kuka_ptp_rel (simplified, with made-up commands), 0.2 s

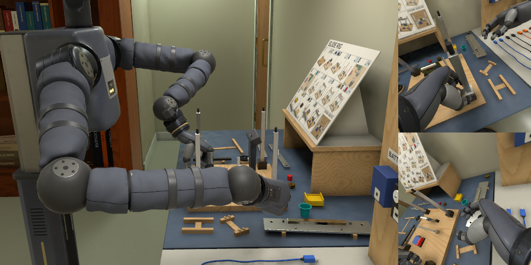R joints 20 62 -29 91 116 -48 18, 520 -273 943, -16 87 -47, 97 4 -24, 36, tips 15 22 124, 24 72 125, 6 73 125, -10 40 66, -21 39 60. L joints 82 9 -113 122 29 -75 135, 369 -106 908, -6 -39 -92, -100 3 5, 11, tips 14 -29 124, 16 -64 125, 7 -45 62, -10 -43 55, -22 -42 51. Torso joints 730. Base. Camera 362 -1112 1362, 1 95 -30, 100 -2 -2

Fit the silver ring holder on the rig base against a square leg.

R: GRIP(35.6)
L: PTP_REL {A1 -1.04, A2 -0.13, A3 -0.69, A4 -0.58, A5 -1.27, A6 0.17, A7 0.21}
L: GRIP(0.0)
L: SET_thumb({thumb_x 1.1, thumb_y 0.9, thumb_z -0.2})
